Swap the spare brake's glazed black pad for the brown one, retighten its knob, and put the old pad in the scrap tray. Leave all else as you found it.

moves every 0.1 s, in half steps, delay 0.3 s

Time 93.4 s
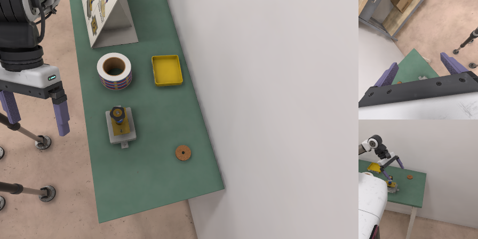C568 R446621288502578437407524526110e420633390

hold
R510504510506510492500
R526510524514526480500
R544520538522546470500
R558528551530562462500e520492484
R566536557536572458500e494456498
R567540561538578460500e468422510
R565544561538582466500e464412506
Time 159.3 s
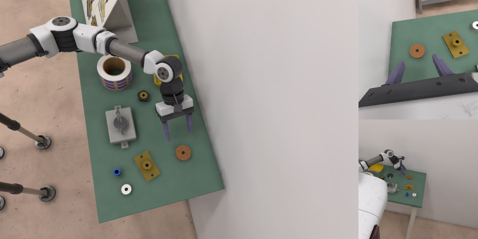C568 R529684306524575439407499462072e434657378

R512538480500514498500
R506542494
R502530500
hold
R500500500
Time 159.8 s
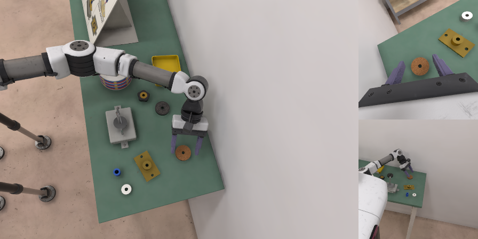C568 R534691292496574433400499505072e450656356

R500500502
hold
hold
hold
R500518502
R500532502500500500471
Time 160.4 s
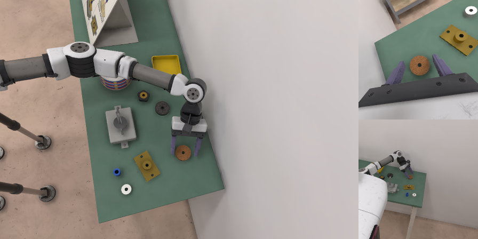C568 R534694292497574433400500505072e449657356

R500526502
hold
hold
hold
hold
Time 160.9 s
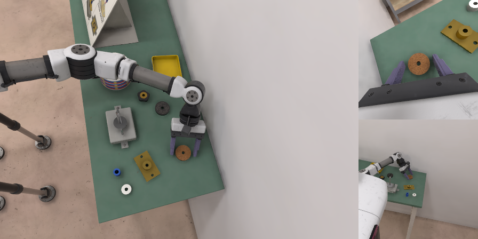C568 R534698292497574433400500504072e449660355

R500498500
R500484500
R500470500
R500464500
R500468500
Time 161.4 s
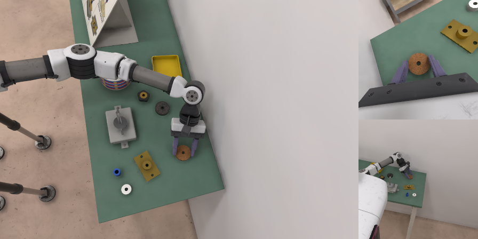C568 R534698293497574433400500504053e449659356

R500480500
hold
hold
hold
R498472502500492500500
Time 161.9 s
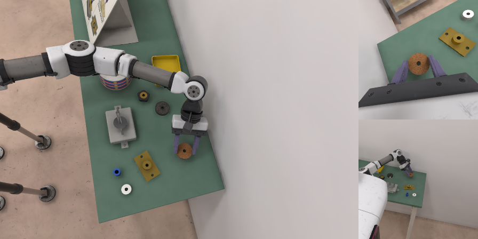C568 R534691292497574433400500505053e449656356

R494442504500480500500
R482416510500472500500
R466408516500466500500
R446412524500464500500
R430422529500464500500
R418436533498462500500
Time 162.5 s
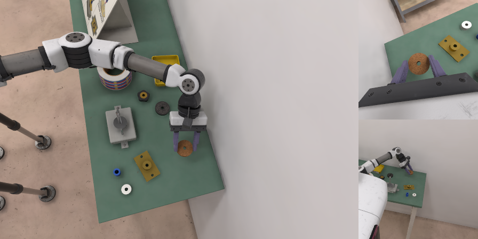C568 R533680293505575434400500492053e446653363

R410448537498462500500
R404462539500464502500e409486573
R402470541500464502500
R402480543500464502500
R400490545500464502500
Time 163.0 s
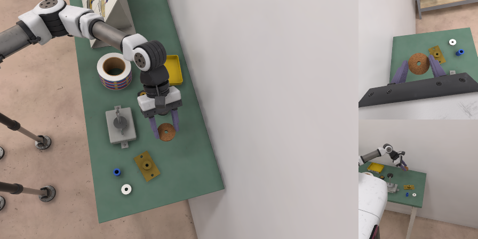C568 R514661301529574439409501458053e426646386

R404502541500468502500
R414512537500474500500
R442524525500486500500
R470532512
R490524504
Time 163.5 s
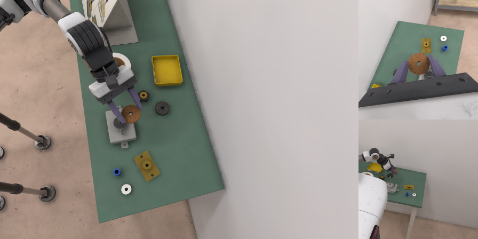C568 R488657312546575452427500431053e399642401

hold
hold
hold
hold
hold
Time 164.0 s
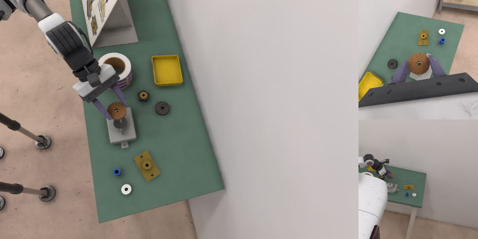C568 R479662316549574455432500427053e389645404

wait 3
R500502500
R500506500
R500512500
R500520500
R500534500
R500548500
R500558500
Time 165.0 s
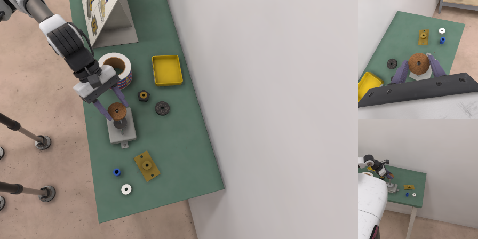C568 R479664316549575455432500427053e389646404

R498566500
R500564500
R500558500
R500546500
R498532500
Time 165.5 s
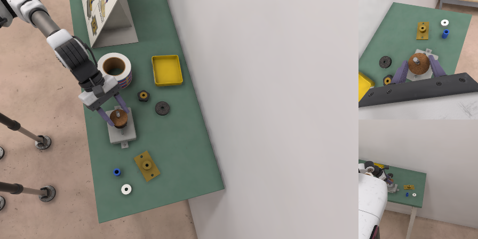C568 R479677316549574454432500427053e387653404

R498516500
hold
hold
R500502500500500502515
R500496500
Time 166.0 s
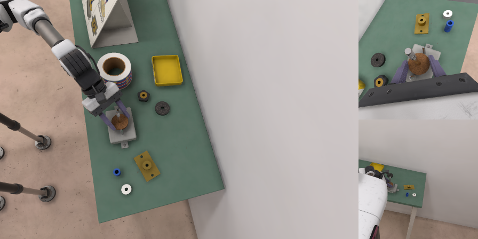C568 R479687316549574454432500427053e385659403

R500472500
R500442500
R500420500
R502412498
R510428488500496500500
R522452470500492500476
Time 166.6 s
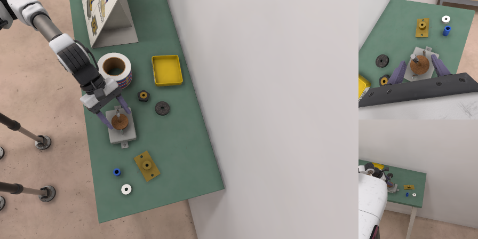C568 R479681316549575455432500427066e386655404

R540482446502486502500
R555504424502482502500e604466465
R563522413502480502500
R565534413502478502500
R563546417502478502500
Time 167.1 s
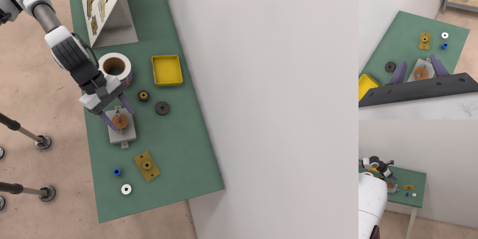C568 R485666308551576459438500422054e397642402

R557556422500478502500
R547572436500480502500
R534582454502484500500
R518576476502490500500
R506558492
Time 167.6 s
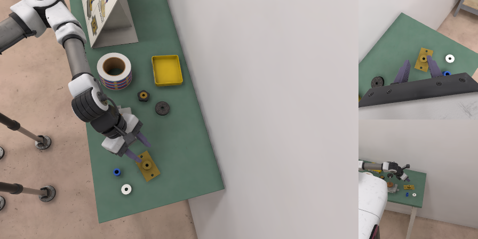C568 R500675288555577469452500412044e426639386

R500534500
hold
hold
hold
R500502500
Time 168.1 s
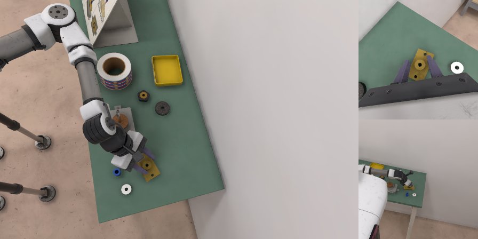C568 R505692281557578474459500409044e434647379

hold
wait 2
R500512500500502500500
R498524500
R498528500
R498524500
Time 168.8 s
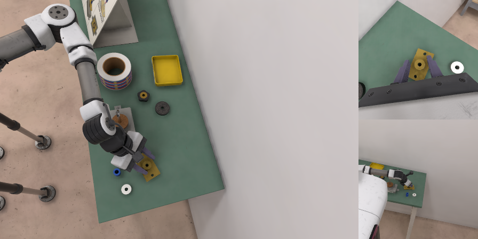C568 R505692281557578474459500409044e434647379

R500514500
hold
hold
R500500500500500500474
hold
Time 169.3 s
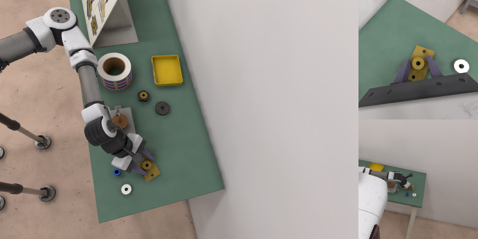C568 R504697281557578474458500409044e433650379

hold
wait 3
R500498500
R500484500
R500468500
R500460500
